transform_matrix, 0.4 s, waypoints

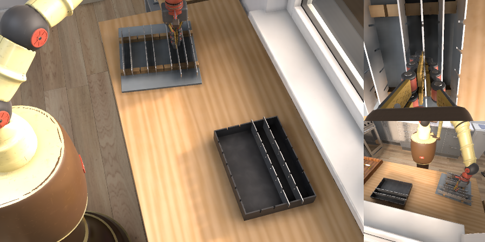R 680 390 66, 0 0 -100, 97 -25 0, 1. Base. Camera 274 -799 1284, 19 55 -81, 93 -37 -3
matrix: 0.255 0.967 0.000 0.680 0.967 -0.255 -0.003 0.390 -0.003 0.000 -1.000 0.066; gripper: 0.001
base: 0.000 0.000 0.000

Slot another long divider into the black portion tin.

matrix: 0.256 0.967 0.002 0.680 0.967 -0.256 -0.002 0.388 -0.001 0.002 -1.000 0.108; gripper: 0.000
